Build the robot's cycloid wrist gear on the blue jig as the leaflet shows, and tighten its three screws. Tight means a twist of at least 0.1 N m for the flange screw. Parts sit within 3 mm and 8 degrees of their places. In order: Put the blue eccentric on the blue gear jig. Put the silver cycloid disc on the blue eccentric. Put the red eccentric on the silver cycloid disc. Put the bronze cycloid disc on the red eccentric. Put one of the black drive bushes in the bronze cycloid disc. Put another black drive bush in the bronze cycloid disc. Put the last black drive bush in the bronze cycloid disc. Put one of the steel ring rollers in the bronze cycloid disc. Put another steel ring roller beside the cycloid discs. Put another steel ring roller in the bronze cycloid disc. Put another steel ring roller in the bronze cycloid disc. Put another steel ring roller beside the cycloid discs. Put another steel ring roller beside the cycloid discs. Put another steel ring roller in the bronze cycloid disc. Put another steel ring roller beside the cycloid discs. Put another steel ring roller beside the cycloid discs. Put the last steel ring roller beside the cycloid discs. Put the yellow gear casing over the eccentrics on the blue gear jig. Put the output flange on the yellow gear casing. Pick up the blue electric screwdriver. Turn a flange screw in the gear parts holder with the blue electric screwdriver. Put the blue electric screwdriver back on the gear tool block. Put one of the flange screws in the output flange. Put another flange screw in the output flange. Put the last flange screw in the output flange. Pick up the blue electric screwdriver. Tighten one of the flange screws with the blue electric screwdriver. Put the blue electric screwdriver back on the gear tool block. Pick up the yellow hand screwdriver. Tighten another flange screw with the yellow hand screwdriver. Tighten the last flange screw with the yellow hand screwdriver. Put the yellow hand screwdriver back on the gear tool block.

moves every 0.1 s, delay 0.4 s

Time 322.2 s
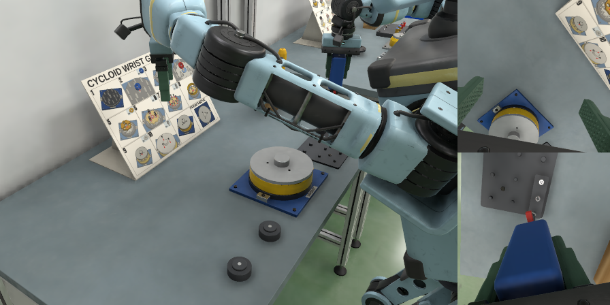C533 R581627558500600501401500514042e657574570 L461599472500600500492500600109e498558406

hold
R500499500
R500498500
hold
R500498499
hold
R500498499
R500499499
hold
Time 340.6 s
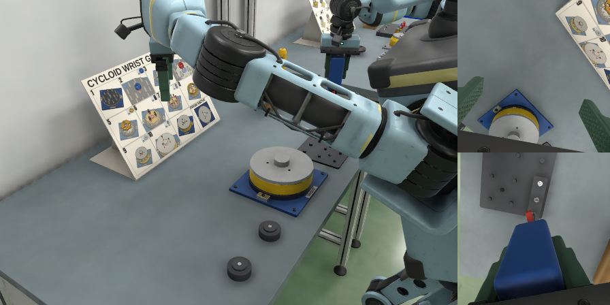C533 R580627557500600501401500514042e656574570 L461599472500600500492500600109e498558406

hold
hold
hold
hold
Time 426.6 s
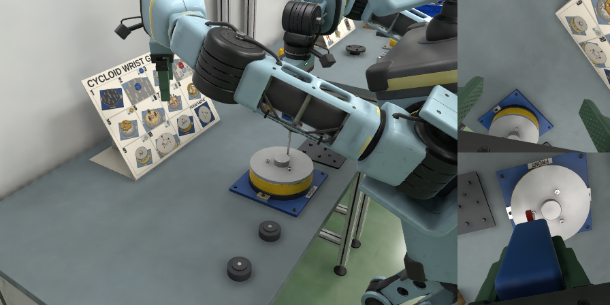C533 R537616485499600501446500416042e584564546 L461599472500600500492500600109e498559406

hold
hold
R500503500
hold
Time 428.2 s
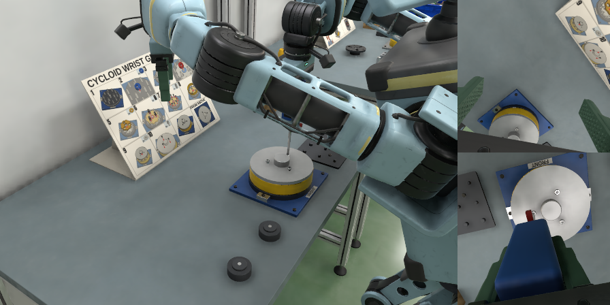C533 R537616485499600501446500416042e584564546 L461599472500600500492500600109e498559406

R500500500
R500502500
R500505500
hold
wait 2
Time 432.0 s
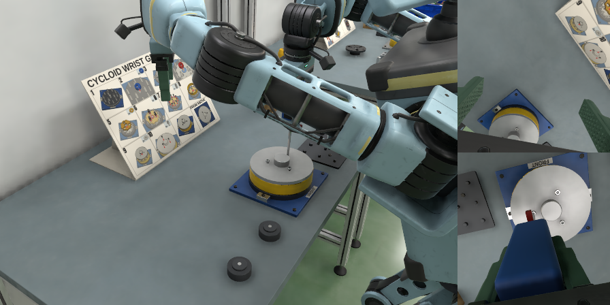C533 R537617485499600501447500415042e584565546 L461599472500600500492500600109e498559406

hold
R499504500
hold
R500503500
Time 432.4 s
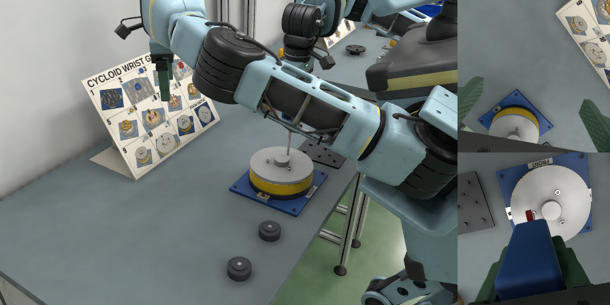C533 R537617485498600501447500415042e584565546 L461599472500600500492500600109e498559406

hold
R500504501
hold
R500504501
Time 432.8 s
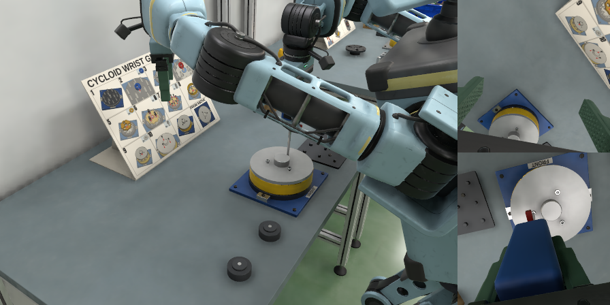C533 R537617485499600501447500415042e584565546 L461599472500600500492500600109e498559406

hold
hold
hold
R500504500
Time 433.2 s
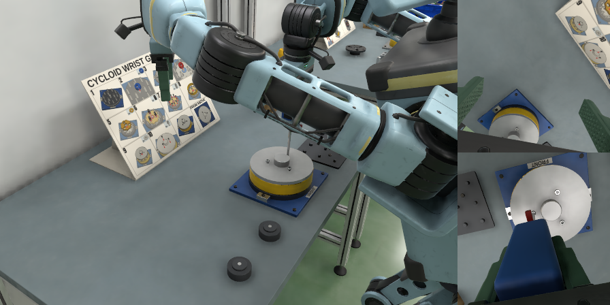C533 R537617485498600501447500415042e584565546 L461599472500600500492500600109e498559406

hold
hold
hold
hold
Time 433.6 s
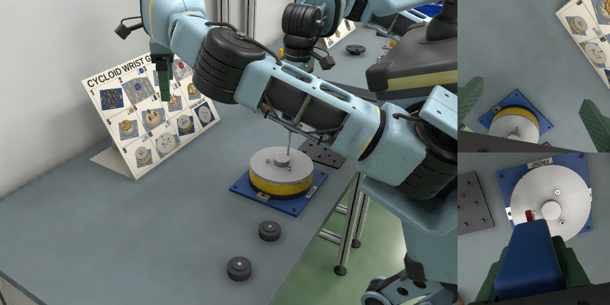C533 R537618485498600501447500415042e584565546 L461599472500600500492500600109e498559406

hold
hold
hold
hold
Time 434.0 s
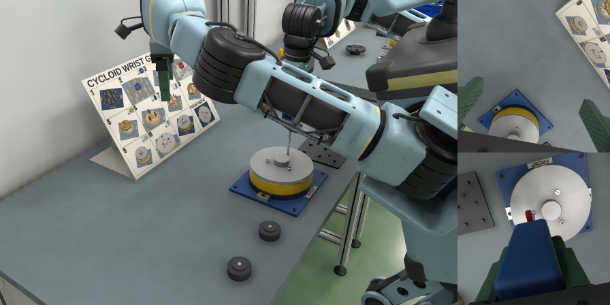C533 R537618485498600501446500416042e584565546 L461599472500600500492500600109e498559406

R500504500
hold
hold
hold
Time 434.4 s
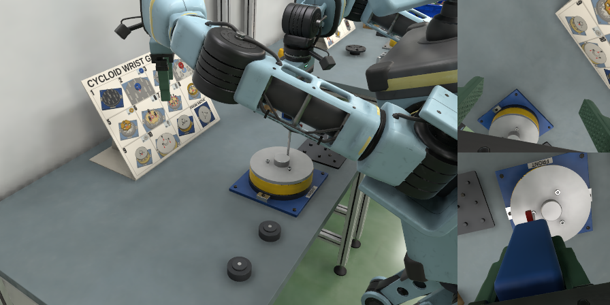C533 R537617485498600501446500416042e584565546 L461599472500600500492500600109e498559406

R500504501
R500503500
hold
R500503500
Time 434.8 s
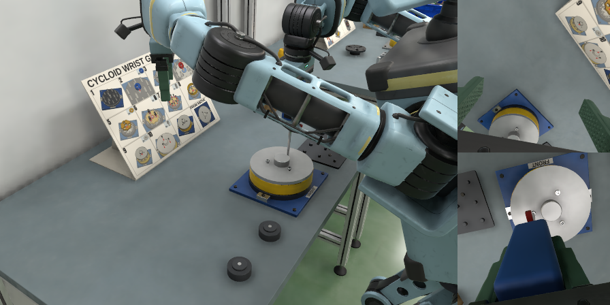C533 R537617485498600501447500415042e584565546 L461599472500600500492500600109e498559406

hold
hold
R500503500
hold
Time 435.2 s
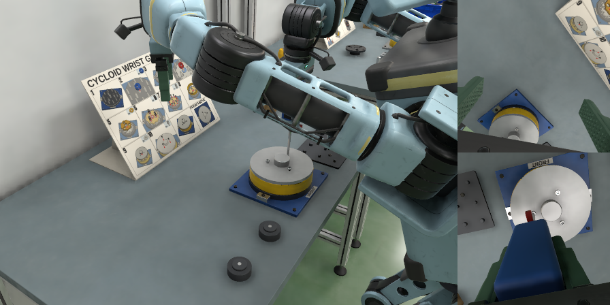C533 R537618485498600501447500415042e584565547 L461599472500600500492500600109e498559406

R500503500
hold
hold
hold
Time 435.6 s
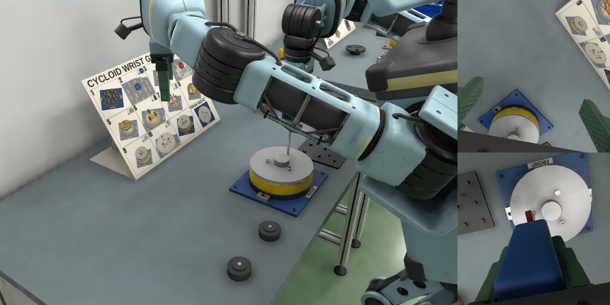C533 R537618485498600501447500415042e584565546 L461599472500600500492500600109e498559406

hold
hold
hold
hold
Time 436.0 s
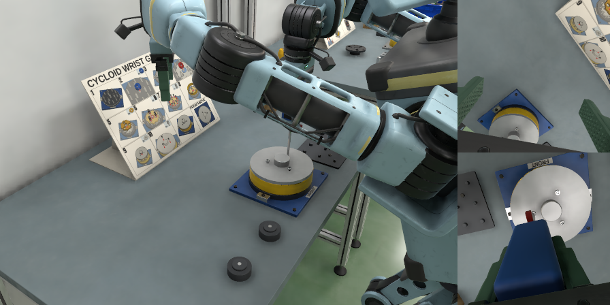C533 R537618485498600501447500415042e584565546 L461599472500600500492500600109e498559406

hold
hold
hold
R500503501
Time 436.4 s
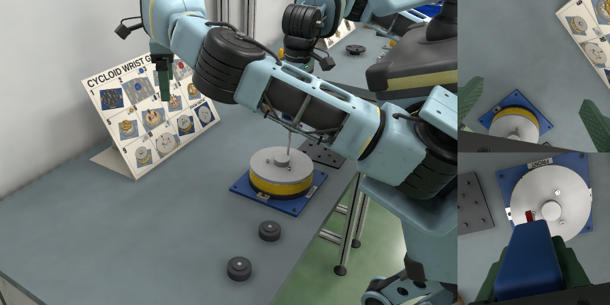C533 R537618485498600501447500415042e584565546 L461599472500600500492500600109e498559406

hold
hold
R500503500
hold
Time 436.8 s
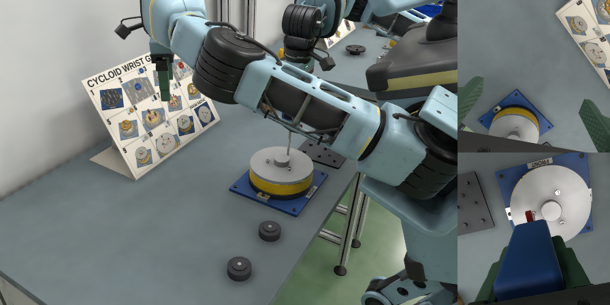C533 R537618485498600501447500415042e584565546 L461599472500600500492500600109e498559406

hold
hold
hold
hold
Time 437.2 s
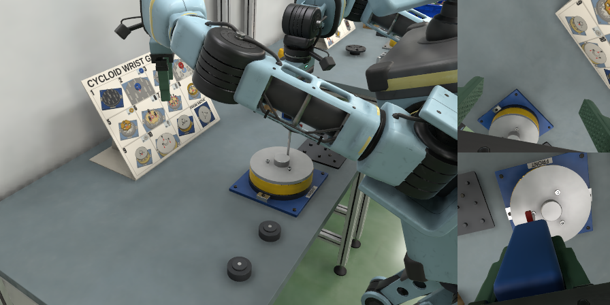C533 R537618485498600501446500416042e584565546 L461599472500600500492500600109e498559406

R500503501
hold
hold
R500503500
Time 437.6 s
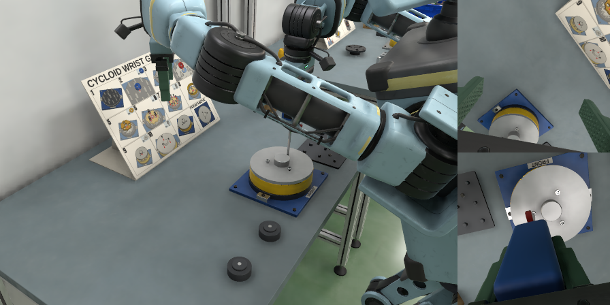C533 R537618485498600501446500416042e584565546 L461599472500600500492500600109e498559406

R500503500
hold
hold
hold
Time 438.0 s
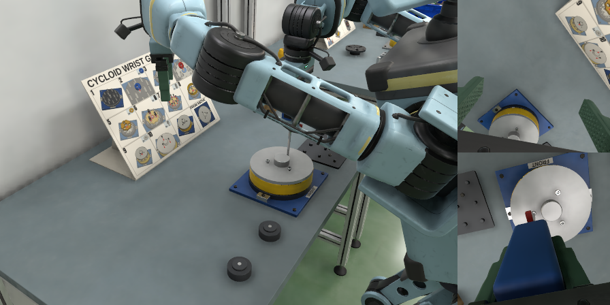C533 R537618485498600501446500416042e584565547 L461599472500600500492500600109e498559406

hold
hold
hold
hold
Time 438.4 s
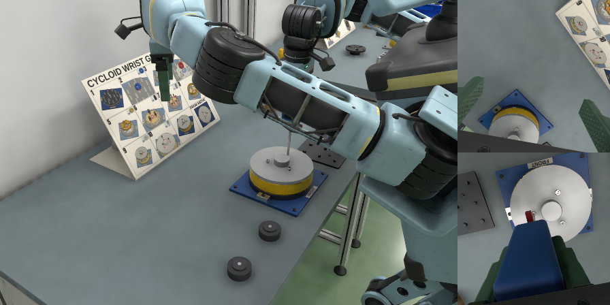C533 R537618485498600501447500415042e584565546 L461599472500600500492500600109e498559406

hold
hold
R500504500
hold
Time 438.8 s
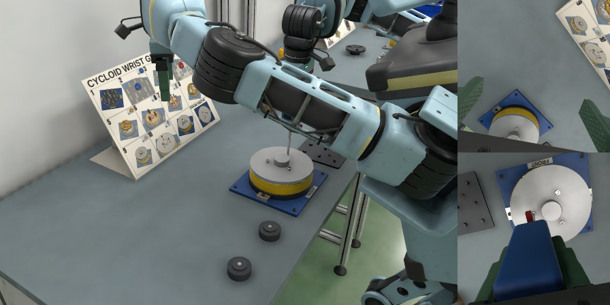C533 R537618485498600501447500415042e584565546 L461599472500600500492500600109e498559406

R500502501
hold
hold
R500504500
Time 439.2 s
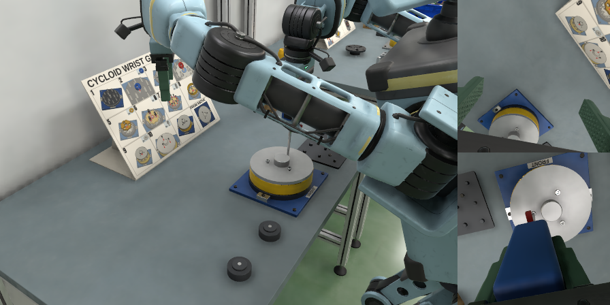C533 R537618485498600501447500416042e584565546 L461599472500600500492500600109e498559406

R500503500
hold
hold
hold
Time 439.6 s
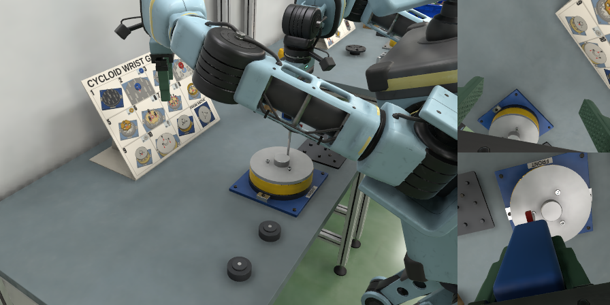C533 R537618485498600501446500416042e584565547 L461599472500600500492500600109e498559406

hold
hold
hold
hold
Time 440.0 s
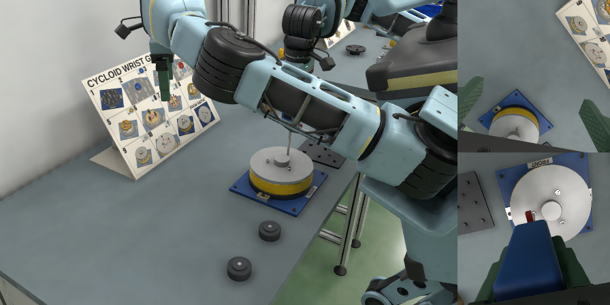C533 R537618485498600501446500416042e584565547 L461599472500600500492500600109e498559406

hold
hold
hold
hold
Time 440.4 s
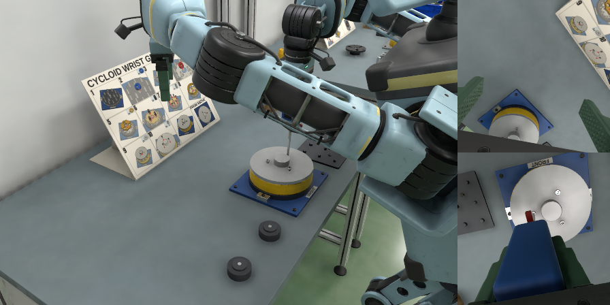C533 R537618485498600501446500416042e584565547 L461599472500600500492500600109e498559406

hold
hold
hold
hold
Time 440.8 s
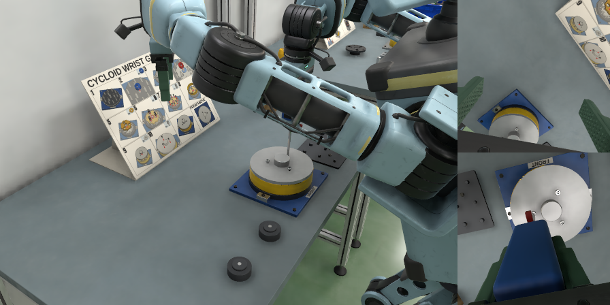C533 R537618485498600501446500416042e584565547 L461599472500600500492500600109e498559406

hold
R501502500
hold
R500502500
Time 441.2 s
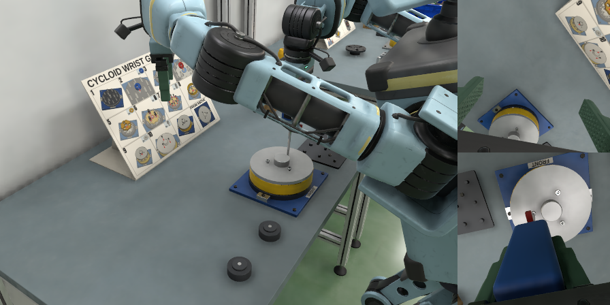C533 R537618485498600501447500415042e584565547 L461599472500600500492500600109e498559406

hold
R500503500
hold
hold
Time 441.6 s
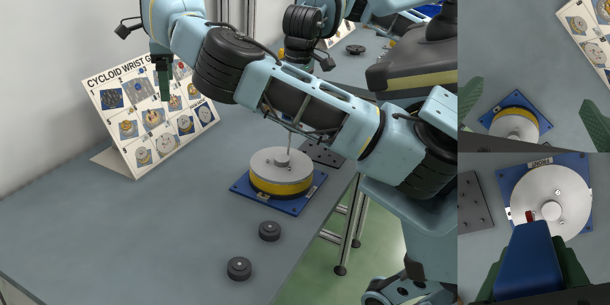C533 R537618485498600501447500415042e584565547 L461599472500600500492500600109e498559406

hold
R501503500
hold
R500503500
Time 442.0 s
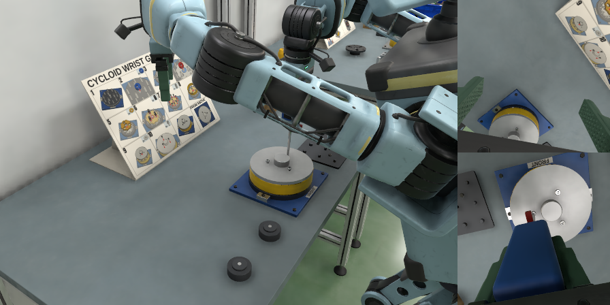C533 R537618485498600501447500415042e584565547 L461599472500600500492500600109e498559406

hold
hold
hold
hold
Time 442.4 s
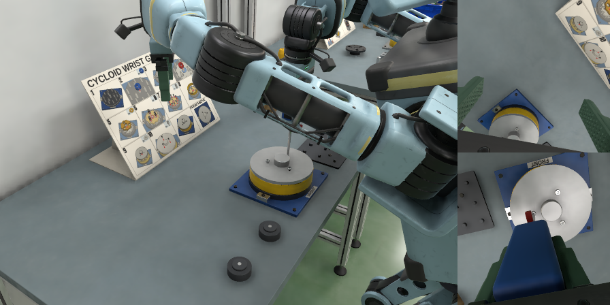C533 R537618485498600501447500415042e584565547 L461599472500600500492500600109e498559406

hold
hold
hold
hold
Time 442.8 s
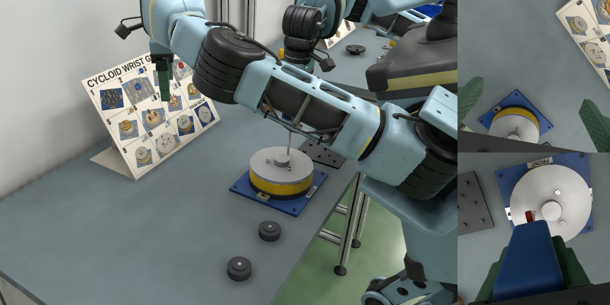C533 R537618485498600501447500416042e584565547 L461599472500600500492500600109e498559406

R501502500
hold
R500502501
hold
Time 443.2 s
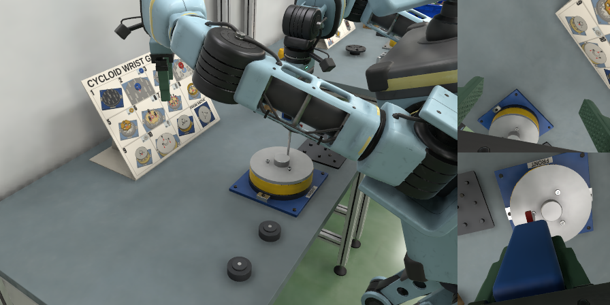C533 R537618485498600501446500416042e584565547 L461599472500600500492500600109e498559406

hold
R500502500
hold
hold
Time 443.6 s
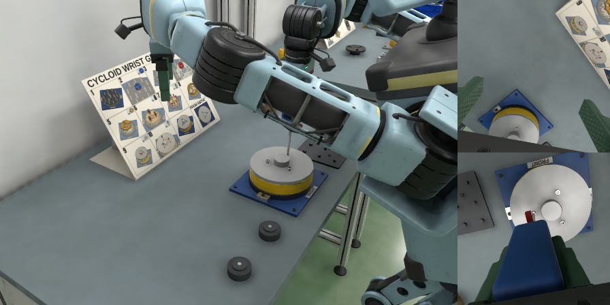C533 R537619485498600501446500416042e584565547 L461599472500600500492500600109e498559406

hold
hold
R501502500
R501503500
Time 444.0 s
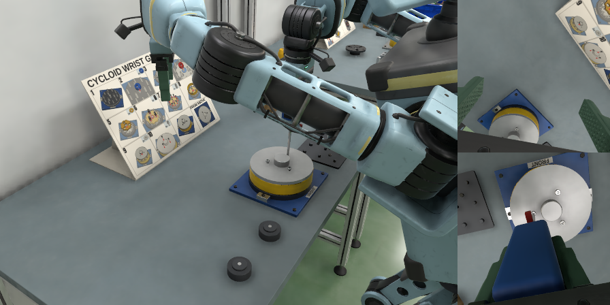C533 R537619485498600501446500416042e584565547 L461599472500600500492500600109e498559406

hold
R500503500
hold
hold
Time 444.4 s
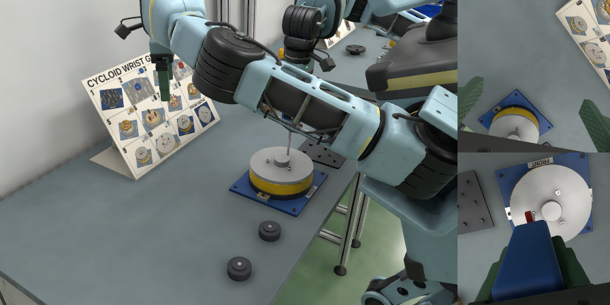C533 R537619485498600501446500416042e584565547 L461599472500600500492500600109e498559406

hold
hold
hold
R501502500
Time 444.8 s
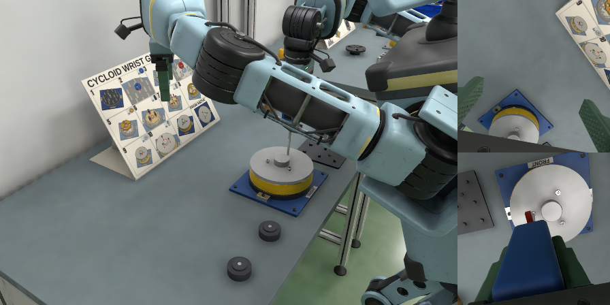C533 R537619485498600501447500415042e584565547 L461599472500600500492500600109e498559406

hold
R500503501
hold
hold
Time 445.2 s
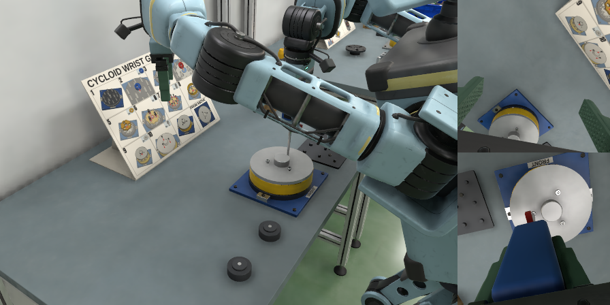C533 R537619485498600501447500415042e584565547 L461599472500600500492500600109e498559406

R501503500
hold
R501503499
hold
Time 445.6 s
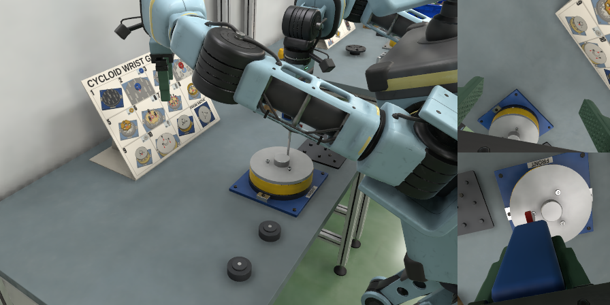C533 R537619485498600501447500415042e584566547 L461599472500600500492500600109e498559406

hold
hold
hold
hold
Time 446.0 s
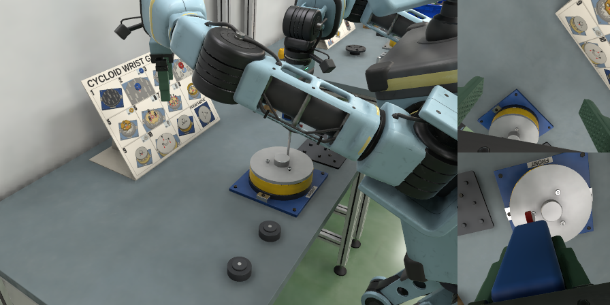C533 R537619485498600501447500415042e584566547 L461599472500600500492500600109e498559406

hold
R501502500
hold
hold
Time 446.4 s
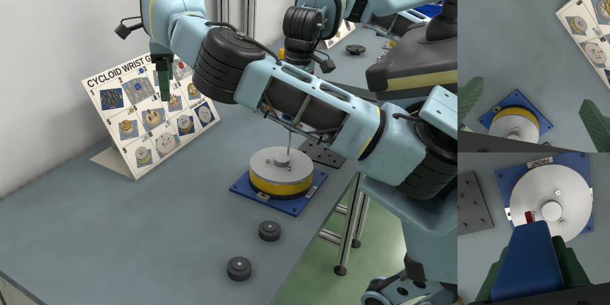C533 R537619485498600501446500416042e584566547 L461599472500600500492500600109e498559406

hold
R500502499500500498500
hold
hold
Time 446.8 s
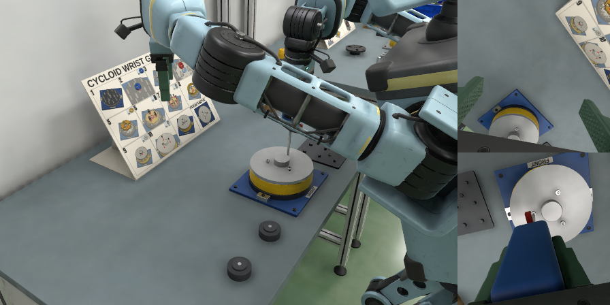C533 R537619485498600501446500416042e584566547 L461599472500600500492500600109e498559406

R501503500
hold
hold
R501503500
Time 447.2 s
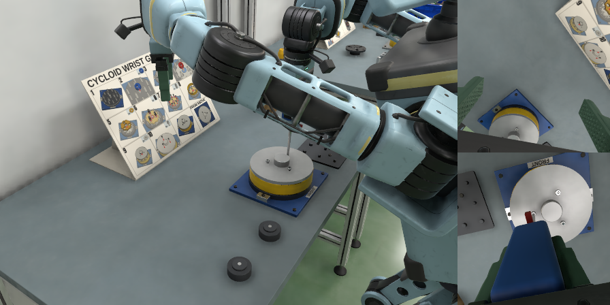C533 R537619485498600502446501416042e583566546 L461599472500600500492500600109e498559406

hold
R501503500
hold
hold
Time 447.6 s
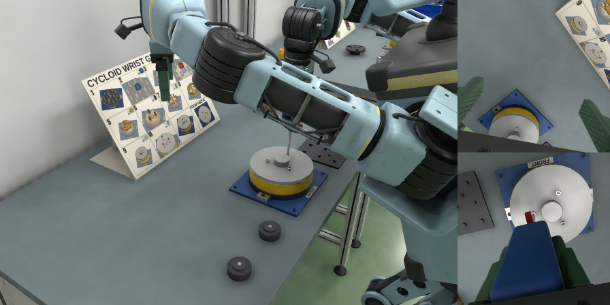C533 R537619485498600502446500416042e583566546 L461599472500600500492500600109e498559406

hold
hold
R500502500
hold
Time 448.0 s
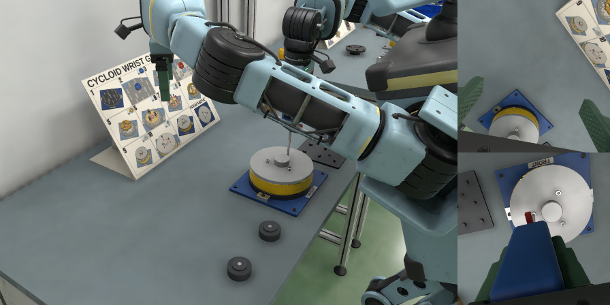C533 R537619485498600502446500416042e584566546 L461599472500600500492500600109e498559406

R501503500
hold
R500503500
hold
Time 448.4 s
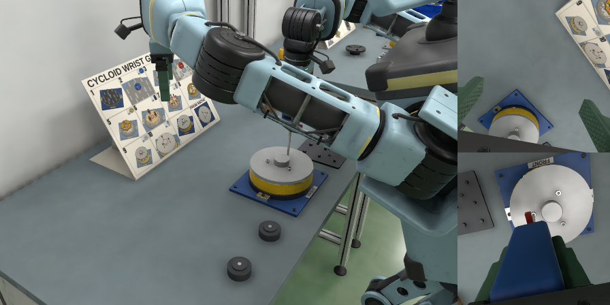C533 R537619485498600502447500415042e583566546 L461599472500600500492500600109e498559406

hold
hold
R500503500
hold
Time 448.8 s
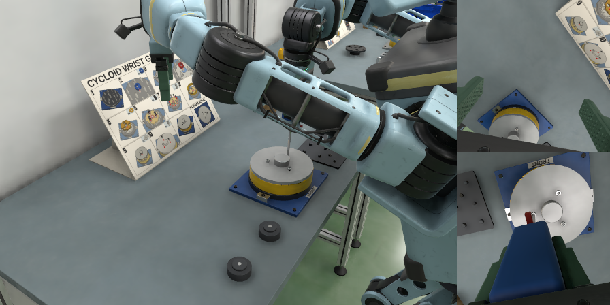C533 R537620485498600501447500415042e583566546 L461599472500600500492500600109e498559406

hold
R500503501499501499500
hold
R500503500
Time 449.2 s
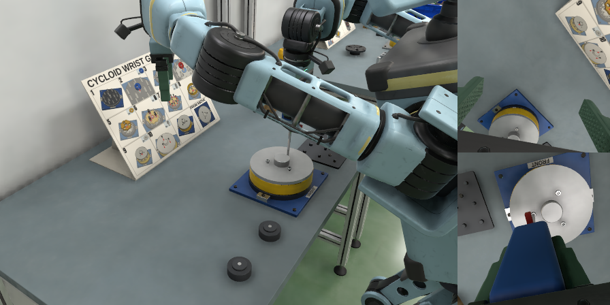C533 R537620485499600502447501415042e583566546 L461599472500600500492500600109e498559406

hold
hold
R500502500
hold
